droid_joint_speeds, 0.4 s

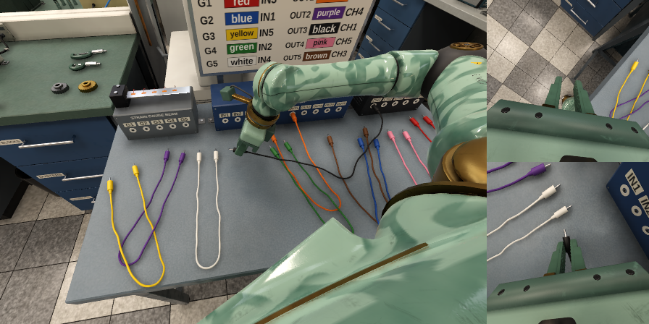R joints 78 68 -83 126 93 -77 39, 438 -240 54, 26 24 -94, 68 -73 0, 11. L joints 75 69 -59 124 109 -111 87, 466 317 152, 33 0 -94, 1 -100 0, 23. Torso joints 308. Base. Head -35 53. Camera 139 -42 475, 49 -34 -80, -57 -82 0

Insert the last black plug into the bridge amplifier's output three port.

[0.23, 0.37, 0.10, 0.29, 0.25, -0.31, 0.68, 1.00, 0.00, 0.00, 0.00, 0.00, 0.00, 0.00, 0.00, 0.79, 0.000, 0.000, 0.000, 0.000, 0.00, 0.00]
